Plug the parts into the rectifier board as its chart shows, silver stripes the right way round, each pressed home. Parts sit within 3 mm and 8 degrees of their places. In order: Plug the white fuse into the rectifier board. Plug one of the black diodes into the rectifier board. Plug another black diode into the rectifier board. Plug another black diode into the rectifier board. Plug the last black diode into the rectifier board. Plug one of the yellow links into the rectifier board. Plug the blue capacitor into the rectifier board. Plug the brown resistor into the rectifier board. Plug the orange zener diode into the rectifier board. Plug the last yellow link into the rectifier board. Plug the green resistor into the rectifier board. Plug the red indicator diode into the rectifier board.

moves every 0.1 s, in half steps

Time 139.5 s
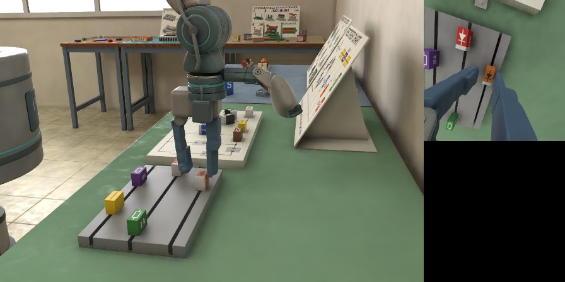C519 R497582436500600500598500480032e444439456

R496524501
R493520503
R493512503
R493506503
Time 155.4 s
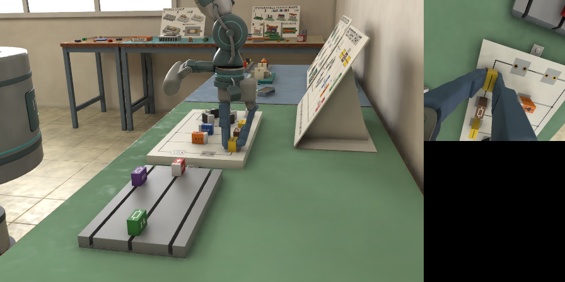C519 R508586487499600500402499520017e453444487

hold
hold
R495498503500500500515
R495498503500500500509
hold
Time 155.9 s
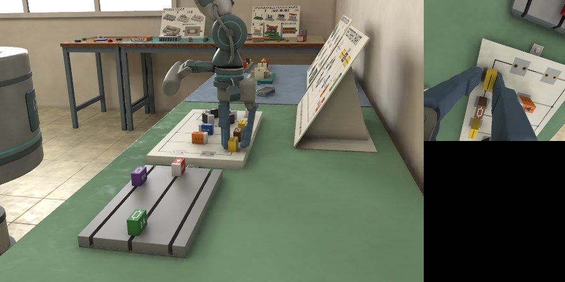C519 R508586487499600500402499520032e453444487

R498496500
hold
hold
R496496501
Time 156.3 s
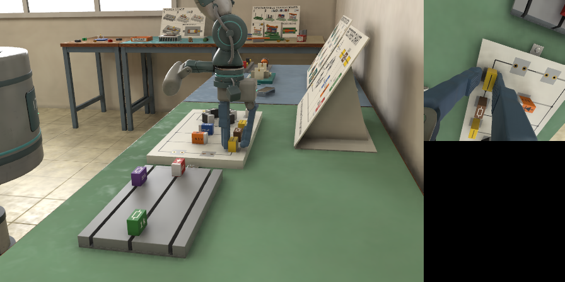C519 R508586487499600500402499520026e453444487

R491494502
R491488502
R496476501
R498464500
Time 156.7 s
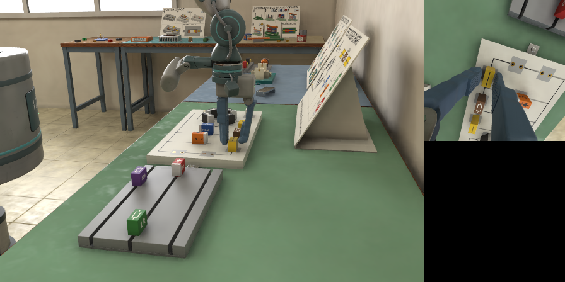C519 R507583487499600500402499520026e452442487

R498458500
R494454491500500500506
R486456477
R475464451
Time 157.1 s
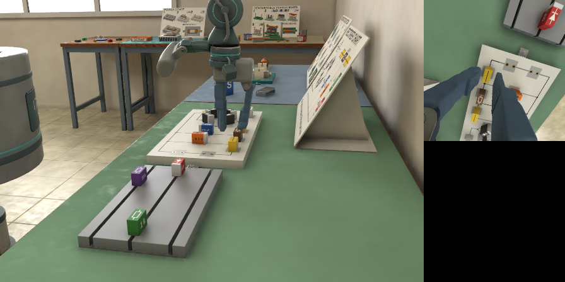C519 R505574483499600500402499520032e448435486

R462478420
R454488398
R449496389
R448500387
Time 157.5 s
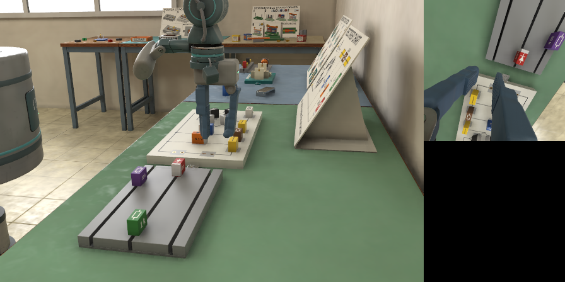C519 R495573460499600501402499520032e443429473

R447498389
R447496389498500500500
R447494389
R448496387
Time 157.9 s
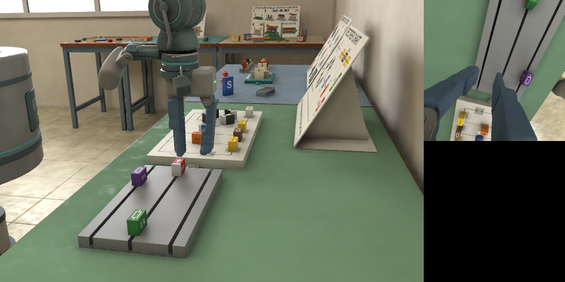C519 R484572436500600501402500520032e437427457

R448498387
R447500389
R445502390
R448506397
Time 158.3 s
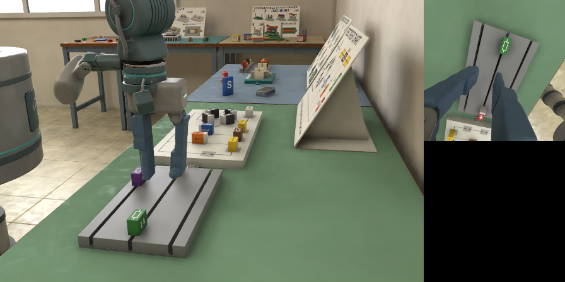C519 R473573411500600501402500520032e430428442

R455510410
R469514435
R481518462
R489516484498500500500
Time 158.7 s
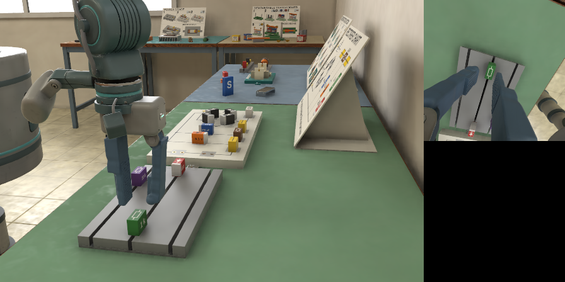C519 R467576399500600501402499520032e427432433

R495506495
hold
hold
R500508502
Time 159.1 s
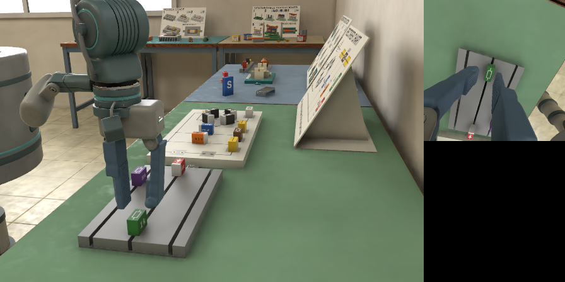C519 R467577399500600500402500520032e427433432

R500520502
R498526502
R498524502
R500522502
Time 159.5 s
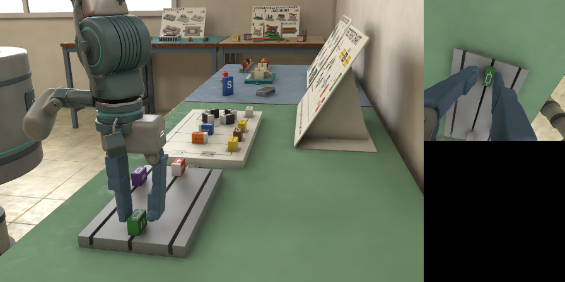C519 R467584399500600500402500520032e428437431

R502518500
R502512500
R500506500
hold
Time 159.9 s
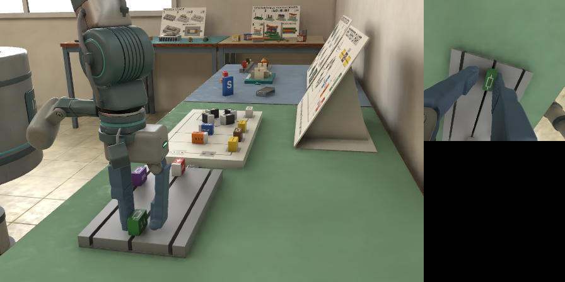C519 R468586399500600500402500520032e430440430

hold
R496498501498500500468
hold
hold
hold
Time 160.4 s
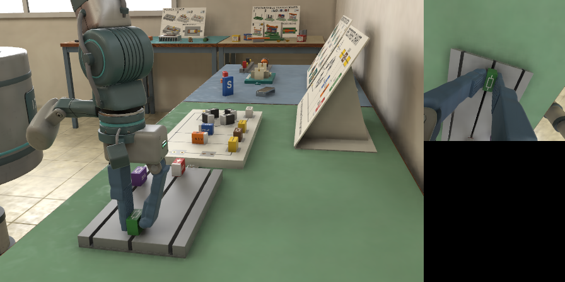C519 R468587399500600500402500520017e430440430

hold
hold
R498490502
R498482502
R498472502
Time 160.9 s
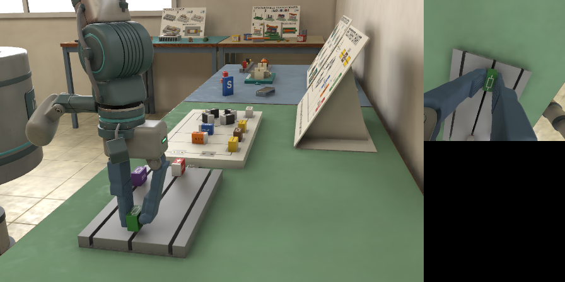C519 R468584399500600499402500520017e429439431

R496466501
R496458501
R497454504
R503454517502502500500
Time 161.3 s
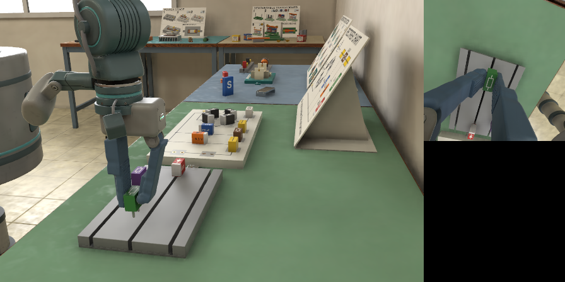C519 R467576399500600500402500520017e427433433

R510460536502508500500
R523470565500524500500
R532480589500540500500
R536488602500556500500
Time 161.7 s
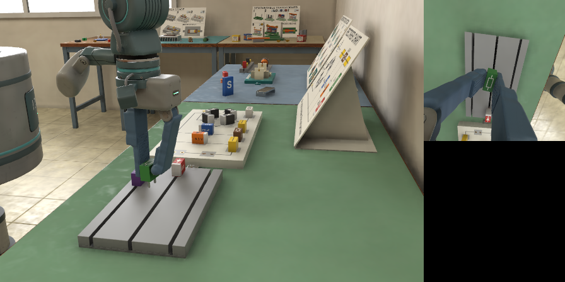C519 R473570415500600499409500542017e429427442

R535494606502564500500
R533498610504568499500
R533500610504570499500
R531502607502570498500
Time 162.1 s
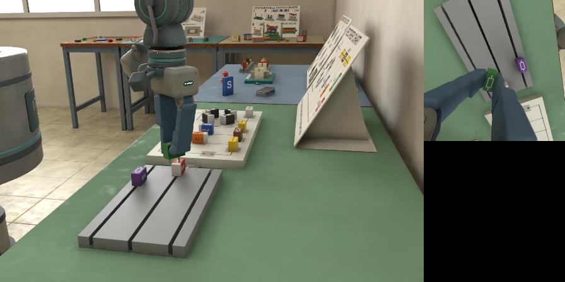C519 R481570438499600500443499582017e434425456

R533502606502568498500
R535498606502568498500
R535496606502568498500
R535498608502568498500
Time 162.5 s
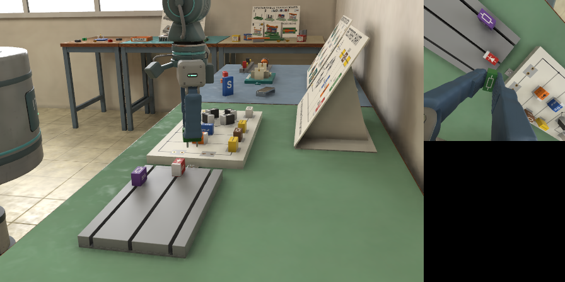C519 R488571458499600500486500599017e439425470

R531500605502562498500
R527506595502542498500
R524510578502522498500
R515516552502510498500
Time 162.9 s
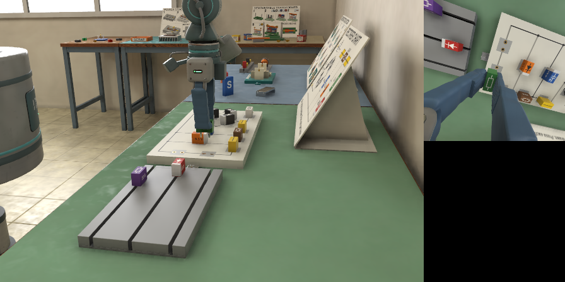C519 R495572479500600501519499598017e443427482

R507516528
R500510510
hold
hold
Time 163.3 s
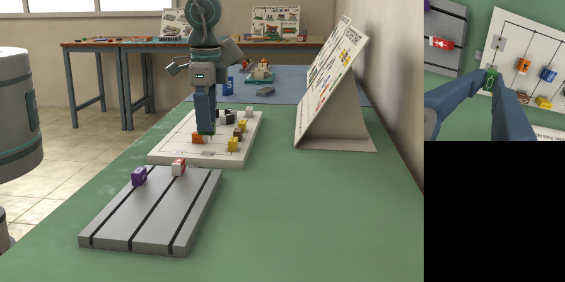C519 R496575482500600502521498598017e445430484

hold
R500512500
R500524500
R500528500
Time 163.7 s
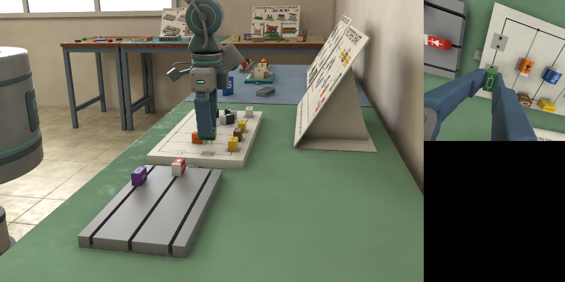C519 R496579482500600502521498598017e446432484

R498522500
R498518500
R498514500
R498512500
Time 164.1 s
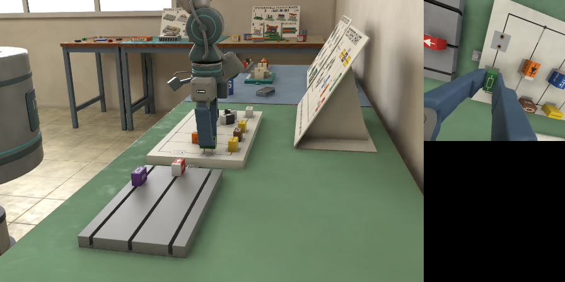C519 R497583482500600502521498598017e448435483

R498512502
R498516502
R498524502
R498524500
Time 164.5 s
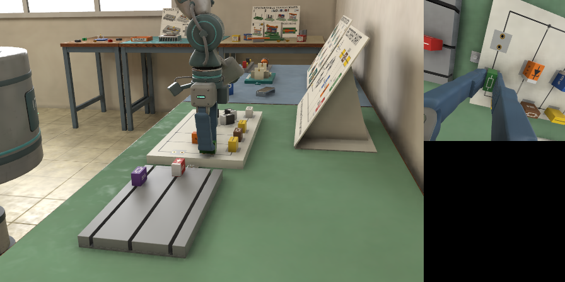C519 R496586482500600501521499598017e450438484

R498518502
R498516502
hold
R496506501
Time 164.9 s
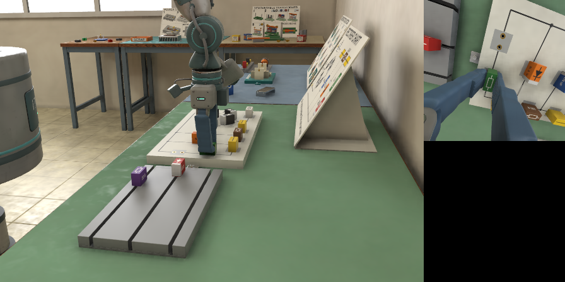C519 R496587482500600501521499598017e450439484

R496500501
R496498499
R496496499
hold
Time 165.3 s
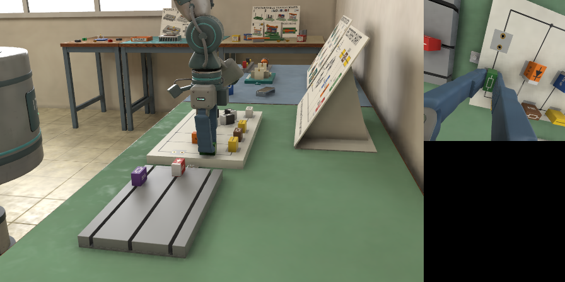C519 R496587482500600502521498598017e450438483

hold
R498494502500500498514
R498494502500500498509
hold
R496496499
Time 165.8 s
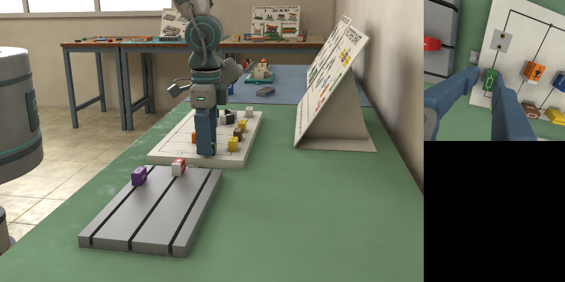C519 R496586482501600502521498598027e450438483

R498496502
R499496504
R499488504
R499476504
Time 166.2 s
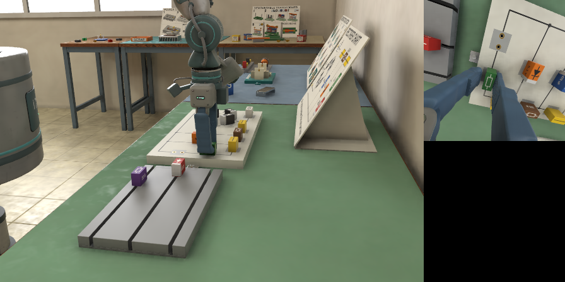C519 R496586482501600502521498598026e450437484

R500464502
R498458502
R493456495500494500506
R487460483500486502500
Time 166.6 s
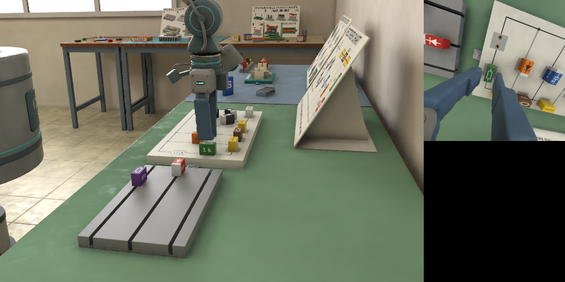C519 R496577482501600502519498598026e446431484

R483468472498470502500
R478478465498448500500
R474486465500436500500
R474492467500432502500
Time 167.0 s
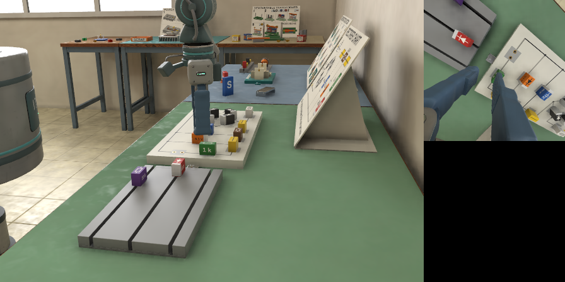C519 R493573476501600501490499599032e442426479

R476494467498430502500
R476496467498430500500
R474498467498432500500
R474498465498432500500
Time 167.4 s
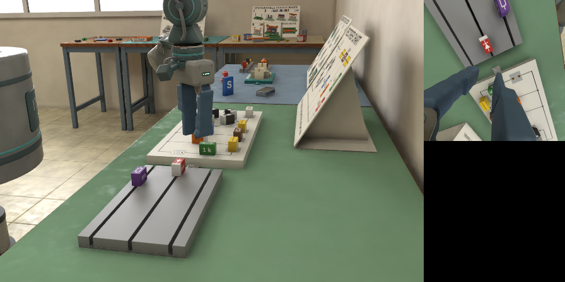C519 R487572468500600501436500577032e440425475

R476498465498432500500
R476500465498430500500
R474504463498436500500
R471508456498450502500
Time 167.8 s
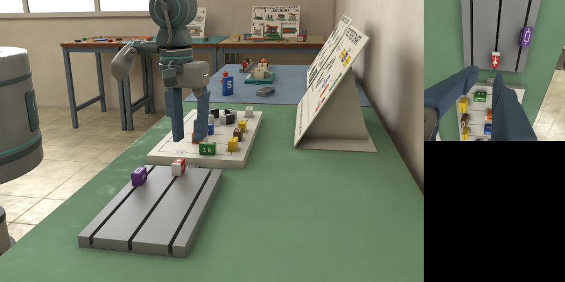C519 R482573459501600500406501535032e438424470

R473514460498468502500
R481518472500486500500
R488516488
hold
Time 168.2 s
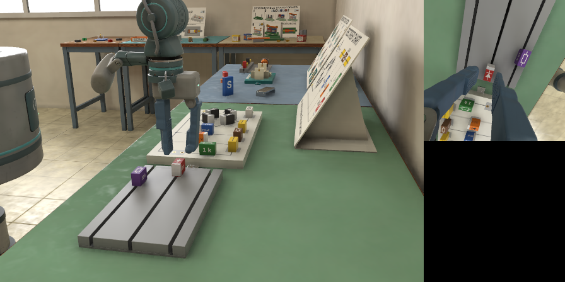C519 R478577453500600501402500520032e439426464

hold
hold
hold
R500510502
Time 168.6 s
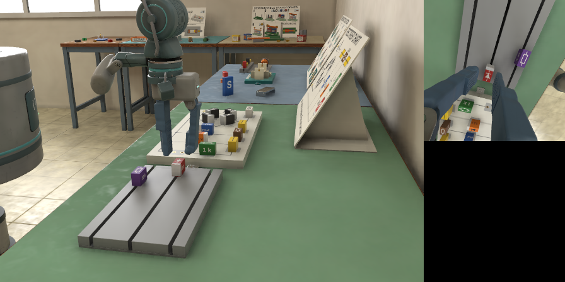C519 R478577453500600500402500520032e439426465

R501520504
R501526504
R500526502
R498524500
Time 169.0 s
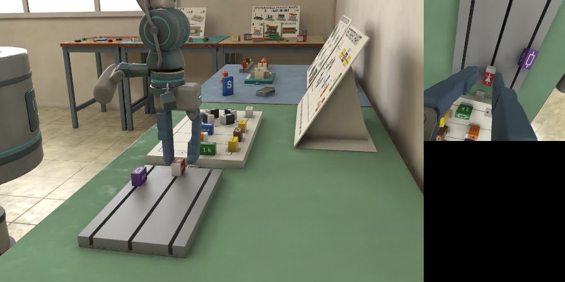C519 R479583453500600500402500521032e442431464

R500520498
R502512500
R500504500
R498500502
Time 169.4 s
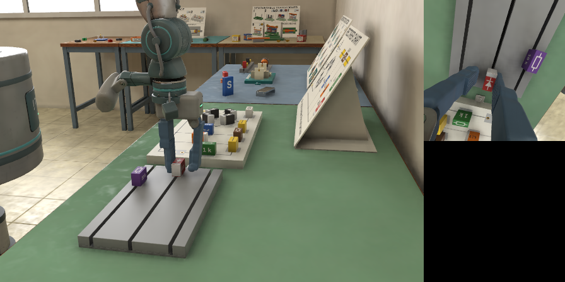C519 R479586453500600500402500521032e444434463

hold
R498498502500500500468
hold
hold
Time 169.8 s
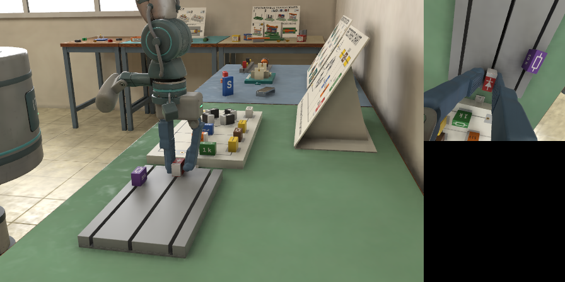C519 R479587453500600500402500521017e444434463

hold
hold
hold
R498490502
R498482502
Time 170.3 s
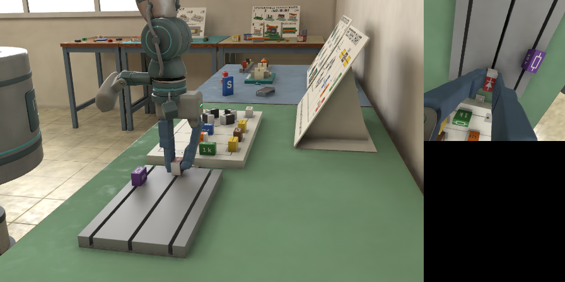C519 R479586453500600500402500521017e444433464

R498474502
R498466500
R498458500
R499454504
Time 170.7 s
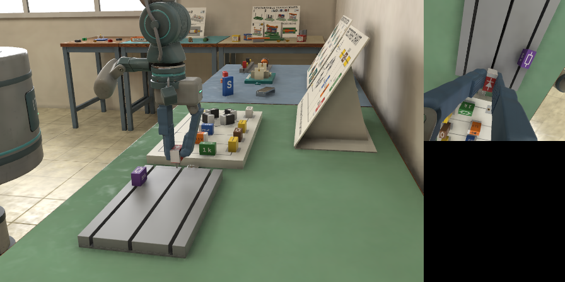C519 R479578453500600500402500521017e440428464

R499456516500510500500
R497460528500522500500
R497472536500542502500
R497482538500560500500
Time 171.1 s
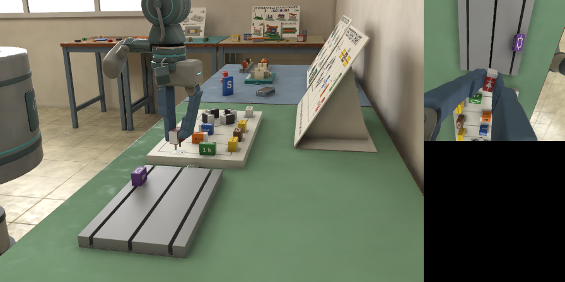C519 R479571459500600500410500544017e437422469

R497490538500568500500
R499492540502568500500
R499494540502568500500
R497496540502568498500
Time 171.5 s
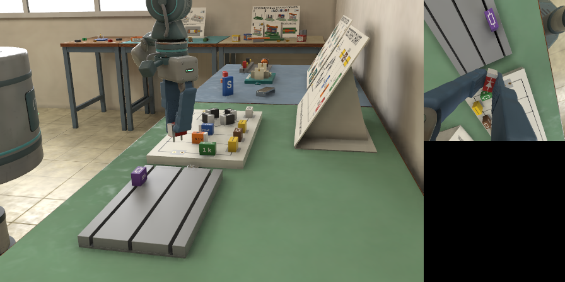C519 R479570468499600500444500583017e437421475

R497496538500568498500
R497498538500568500500
R497500538502568500500
R497500540502566498500
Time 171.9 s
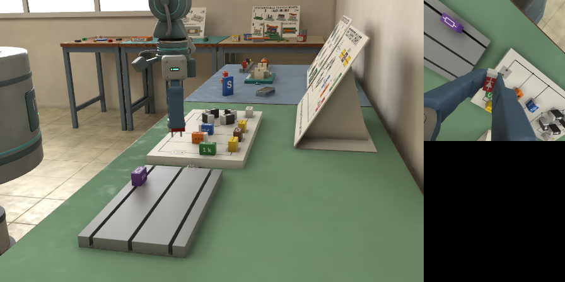C519 R479570475499600500487500599017e437420480

R496504544500556498500
R498510546500544498500
R499518538500524500500
R497520526
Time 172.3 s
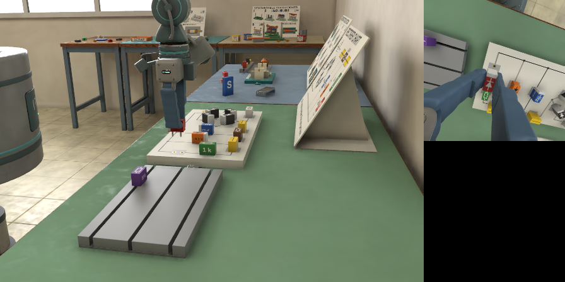C519 R479574485500600500520500598017e439422485

R497512514
R497502504502500498500
hold
hold
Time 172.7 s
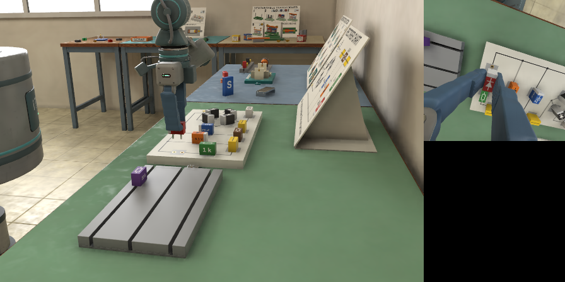C519 R479575486500600501520499598017e440423486

R498508502
R498522500
R500526500
R500522500
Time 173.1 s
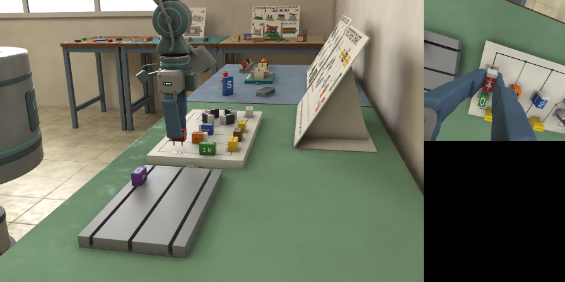C519 R479579486500600501520499598017e443426486

R498518502
R498514502
R498514502
R498514500
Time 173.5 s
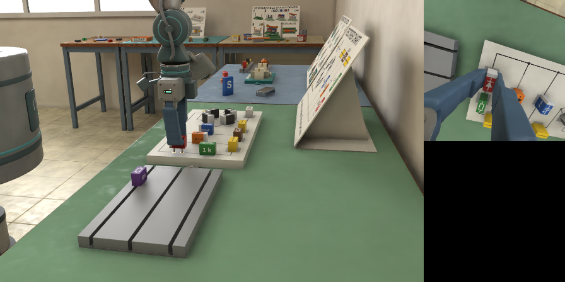C519 R479584486500600501520499598017e445430486

R498514500
R498516500
R498518500
R498518500
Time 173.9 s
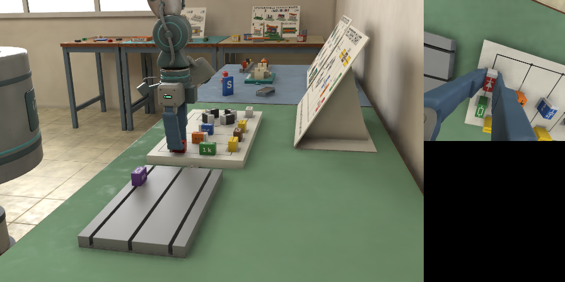C519 R479587486500600501520499598017e447432486

R498516500
hold
R498506500
R498500500
